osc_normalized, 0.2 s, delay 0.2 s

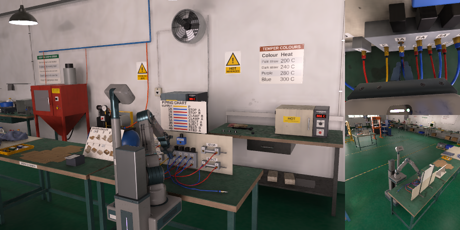R 611 209 933, 50 0 -87, 1 -100 0, 9. Base. Camera -1289 -938 1625, 85 50 -16, 50 -86 -3

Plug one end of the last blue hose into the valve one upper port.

[0.040, 0.005, 0.000, 0.000, 0.000, 0.000, 0.83, 0.000, 0.000, 0.000]
